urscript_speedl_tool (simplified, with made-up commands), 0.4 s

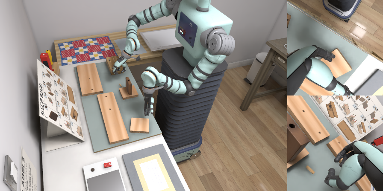R -109 905 1104, 0 100 0, -87 0 -49, 9, tips 14 24 91, 14 55 92, 5 37 62. L 74 892 771, 7 58 -81, 20 -81 -56, 81, tips 13 11 103, 18 -89 104, 4 -89 106. Base. Camera 1867, 3 70 71, 100 -5 0

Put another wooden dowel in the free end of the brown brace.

right: speedl(in_tool([0.004, 0.000, 0.012, 0.00, 0.00, 0.00]), a=5)
right: rq_move(225)
right: set_thumb([0.000, 0.000, 0.000])
right: set_index([0.000, 0.000, 0.000])
right: set_middle([0.000, 0.000, 0.000])
left: speedl(in_tool([-0.010, 0.012, 0.017, 0.27, 0.28, -0.48]), a=5)
left: rq_move(0)
left: set_thumb([0.000, 0.000, 0.000])
left: set_index([0.000, 0.000, 0.000])
left: set_middle([0.000, 0.000, 0.000])
set_base([0.000, 0.000, 0.000])
